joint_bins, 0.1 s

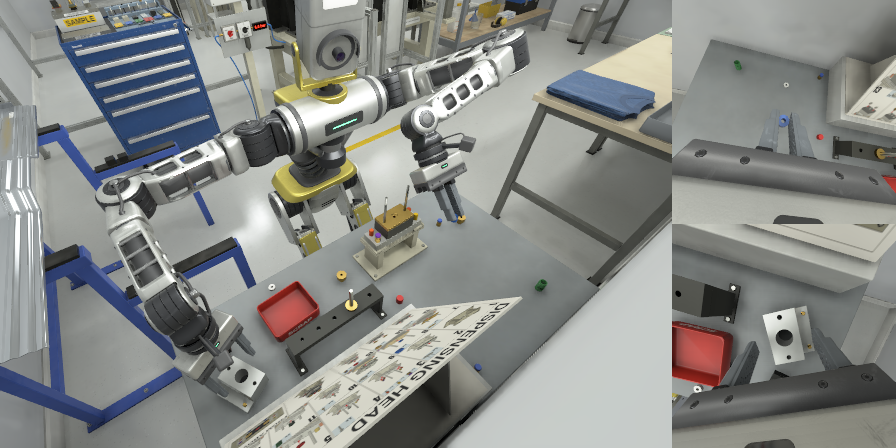R joints 100 88 -104 93 -84 73 -25, 413 -489 73, 23 13 -97, 48 -88 0, 74. L joints 120 25 -104 122 -110 79 100, 450 47 207, 67 -1 -74, -1 -100 0, 14. Torso joints 338. Base. Camera 722 -428 714, -58 36 -73, 57 82 -5

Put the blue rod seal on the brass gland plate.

128 128 128 128 128 128 128 171 135 123 138 129 140 136 131 0 128 128 128 128
